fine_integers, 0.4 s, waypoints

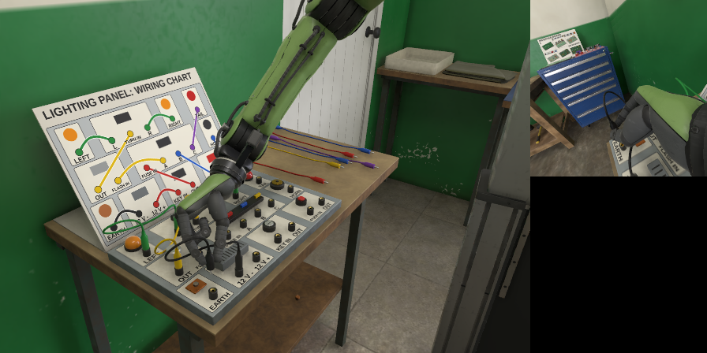R 291 -476 919, 49 56 -66, 73 -68 -3, 1, tips 15 36 124, 16 58 125, 7 45 62, -10 43 56. Camera 693 -148 1332, -77 -44 -47, -50 87 1
29108,-47622,91864,-23738,-10173,-10461,80,1547,3563,12411,1587,5776,12504,684,4510,6238,-1021,4287,5550

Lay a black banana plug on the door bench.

29178,-47546,91494,-23707,-9973,-10790,37,1678,4716,12009,1764,4640,12095,681,4516,6237,-1020,4290,5543
